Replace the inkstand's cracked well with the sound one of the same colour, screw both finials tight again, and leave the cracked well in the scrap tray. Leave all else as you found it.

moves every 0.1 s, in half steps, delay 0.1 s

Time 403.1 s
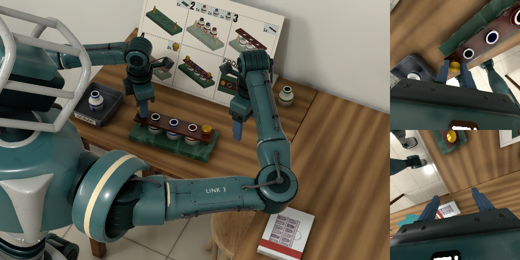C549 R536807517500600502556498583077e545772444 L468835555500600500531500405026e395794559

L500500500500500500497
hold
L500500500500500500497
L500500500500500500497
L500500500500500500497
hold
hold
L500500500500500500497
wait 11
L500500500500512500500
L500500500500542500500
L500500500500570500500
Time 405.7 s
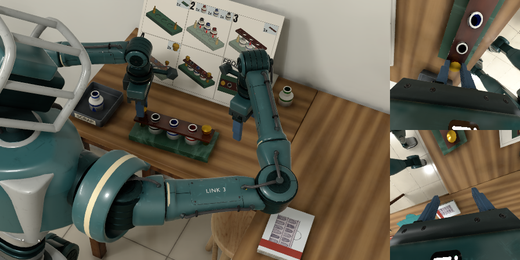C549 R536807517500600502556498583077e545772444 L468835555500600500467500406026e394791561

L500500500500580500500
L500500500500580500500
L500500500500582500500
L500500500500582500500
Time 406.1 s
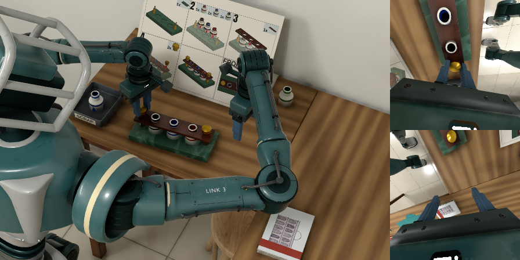C549 R536807517500600502556498583077e545772444 L468835555500600500420500441026e394789561

L500500500500580500500
L500500500500580500500
L500500500500580500500
L500500500500580500500
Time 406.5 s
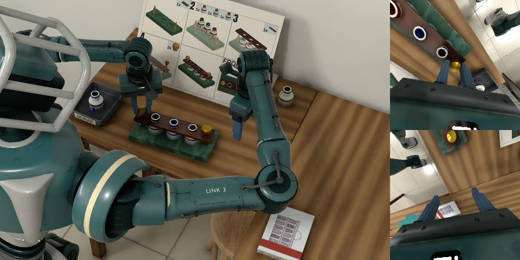C549 R536807517500600502556498583077e545772444 L468835555500600500400500497026e394787562

L500500500500580500500
L500500500500582500500
L500500500500580500500
L500500500500580500500
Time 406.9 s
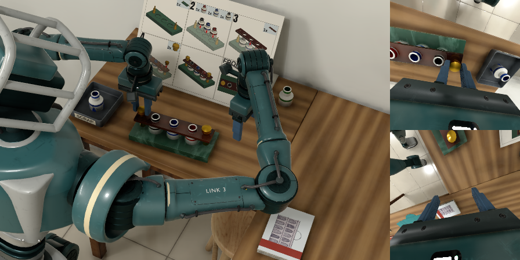C549 R536807517500600502556498583077e545772444 L469835555500600500415500553026e394785563

L500500500500580500500
L500500500500582500500
L500500500500570500500
L500500500500538500500
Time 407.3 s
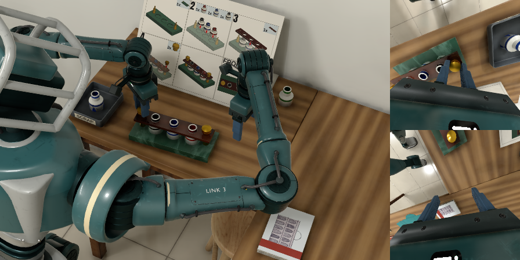C549 R536807517500600502556498583077e545772444 L469835555500600500460500591026e393784563

hold
hold
L500500500500500500514
hold
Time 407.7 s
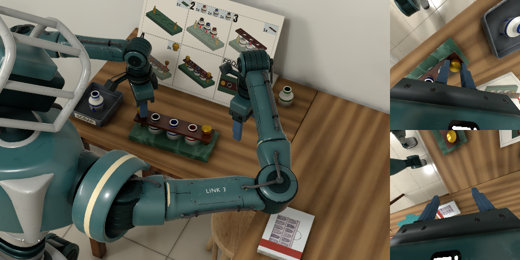C549 R536807517500600502556498583077e545772444 L469835555500600500469500595026e393784563

hold
hold
hold
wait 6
L500500500500490500500
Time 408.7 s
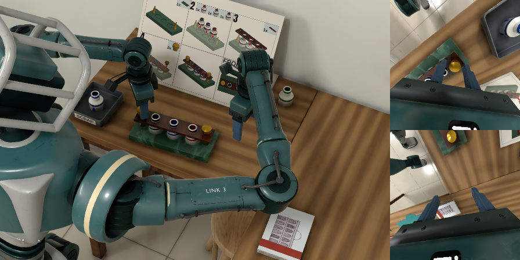C549 R536807517500600502556498583077e545772444 L469835555500600500469500595040e393784563

L500500500500466500500
L500500500500446500500
L500500500500440500500
L500500500500438500500
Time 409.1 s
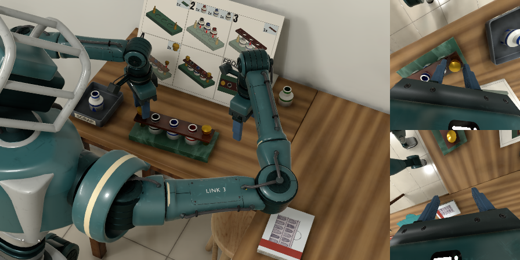C549 R536807517500600502556498583077e545772444 L469835555500600500444500583040e393785563

L500500500500436500500
L500500500500436500500
L500500500500438500500
L501500499500438500500
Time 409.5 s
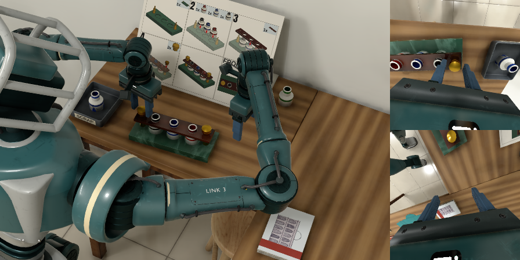C549 R536807517500600502556498583077e545772444 L469835555500600500413500549040e394787562

L501500499500438500500
L500500500500438500500
L499500501500438500500
L500500500500438500500
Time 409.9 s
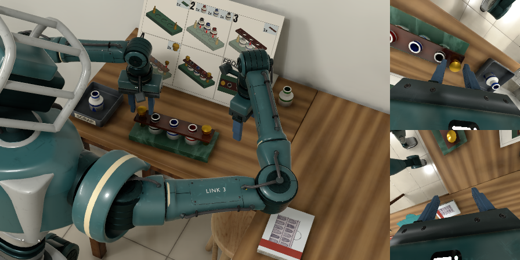C549 R536807517500600502556498583077e545772444 L468835555500600500400500504040e394789562

L500500500500438500500
L500500500501438501500
L500500500500438500500
L500500500500438500500
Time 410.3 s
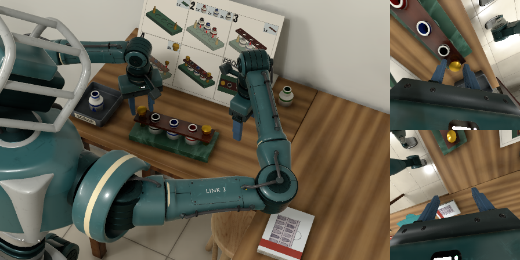C549 R536807517500600502556498583077e545772444 L468835555500600500409500459040e394791561

L500500500500438500500
L500500500500438500500
L499502499500438500500
L500500500500438500500
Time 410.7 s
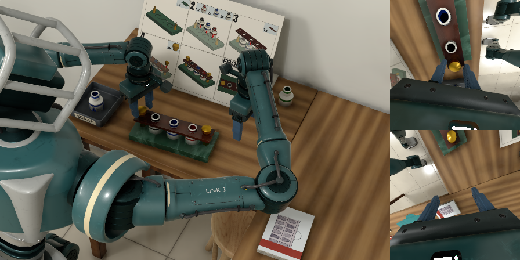C549 R536807517500600502556498583077e545772444 L468835555500600500437500423040e395794560

L500500500500438500500
L500500500500438500500
L500500500500438500500
L500500500500438500500
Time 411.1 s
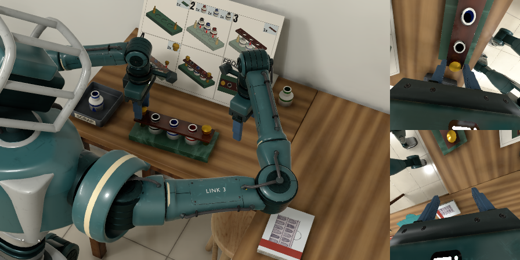C549 R536807517500600502556498583077e545772444 L468835555500600500478500402040e395796558

L500500500500438500500
L500500500500438500500
L500500500500448500500
L500502500500470500500
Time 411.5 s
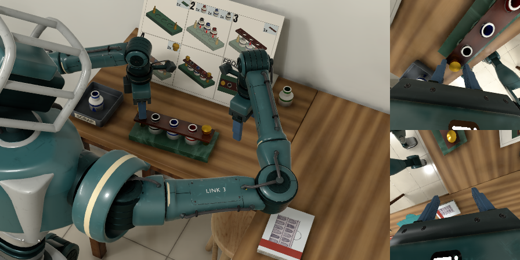C549 R536807517500600502556498583077e545772444 L468835555500600500523500403040e396799557

hold
hold
hold
hold
hold
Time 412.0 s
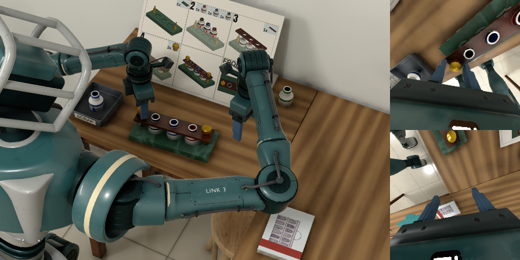C549 R536807517500600502556498583077e545772444 L468836555500600500531500405040e396800557

hold
L501500499500500500497
hold
L500500500500500500497
hold
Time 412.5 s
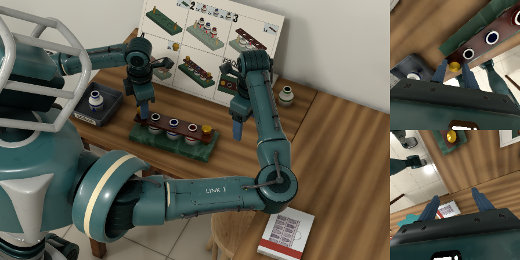C549 R536807517500600502556498583077e545772444 L468836555500600500531500405034e396800557

L500500500500500500497
hold
L500500500500500500497
hold
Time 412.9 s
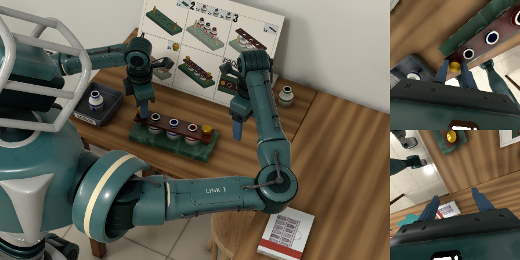C549 R536807517500600502556498583077e545772444 L468835555500600500531500405028e396800557

L500500500500500500497
hold
L499500499500500500497
hold
L500500500500500500497
L500500500500500500497
hold
L500500500500500500497
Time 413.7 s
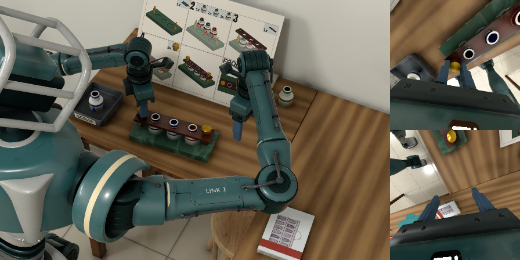C549 R536807517500600502556498583077e545772444 L468835555500600500531500405026e396800557

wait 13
L500500500500514500500
L500500500500544500500
L500500500500570500500
L500500500500578500500
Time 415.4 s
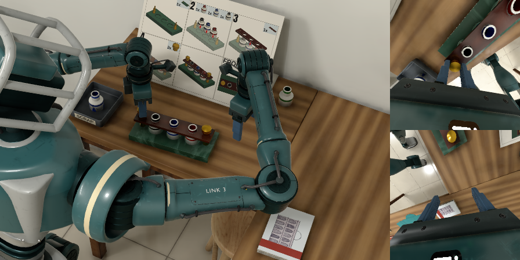C549 R536807517500600502556498583077e545772444 L468836555500600500503500400026e395798557

L500500500500580500500
L500500500500580500500
L500500500500580500500
L500500500500580500500
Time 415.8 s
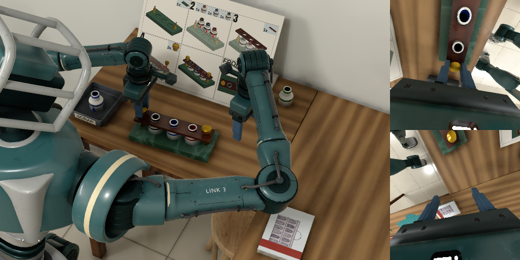C549 R536807517500600502556498583077e545772444 L468836555500600500447500415026e395795559

L500500500500582500500
L500500500501582501500
L500500500501580501500
L500500500500580500500
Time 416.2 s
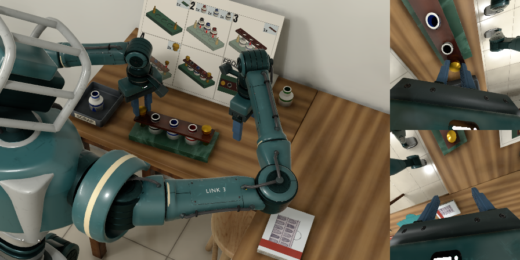C549 R536807517500600502556498583077e545772444 L468836555500600500408500460026e395792560

L500500500500582500500
L500500500500580500500
L500500500500580500500
L500500500500580500500
